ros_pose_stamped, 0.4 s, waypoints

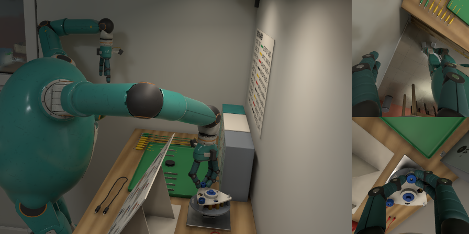R 449 -378 100, 0 0 -100, 97 25 0, 17, tips 0 -17 146, 12 16 147, -12 17 146. L 253 376 298, 0 0 -100, 0 -100 0, 126, tips 0 75 145, 12 -74 147, -12 -74 147. Base. Camera -51 -1385 691, 34 89 -31, 94 -34 7
right_pose: {position: {x: 0.4489, y: -0.3781, z: 0.1000}, orientation: {x: 0.613, y: 0.790, z: -0.001, w: 0.001}}
right_gripper: {position: 0.0168}
right_thumb: {thumb_x: 0.0000, thumb_y: -0.0173, thumb_z: 0.1456}
right_index: {index_x: 0.0115, index_y: 0.0164, index_z: 0.1469}
right_middle: {middle_x: -0.0115, middle_y: 0.0169, middle_z: 0.1464}
left_pose: {position: {x: 0.2529, y: 0.3756, z: 0.2980}, orientation: {x: -1.000, y: 0.000, z: -0.001, w: 0.001}}
left_gripper: {position: 0.1261}
left_thumb: {thumb_x: 0.0000, thumb_y: 0.0751, thumb_z: 0.1454}
left_index: {index_x: 0.0115, index_y: -0.0740, index_z: 0.1466}
left_middle: {middle_x: -0.0115, middle_y: -0.0740, middle_z: 0.1466}
base: {forward: 0.0000, left: 0.0000, turn_left: 0.000}

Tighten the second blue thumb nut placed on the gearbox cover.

right_pose: {position: {x: 0.4483, y: -0.3768, z: 0.1003}, orientation: {x: 0.809, y: 0.587, z: -0.001, w: 0.001}}
right_gripper: {position: 0.0000}
right_thumb: {thumb_x: 0.0000, thumb_y: -0.0114, thumb_z: 0.1441}
right_index: {index_x: 0.0115, index_y: 0.0113, index_z: 0.1454}
right_middle: {middle_x: -0.0115, middle_y: 0.0134, middle_z: 0.1466}
base: {forward: -0.0001, left: -0.0001, turn_left: 0.000}
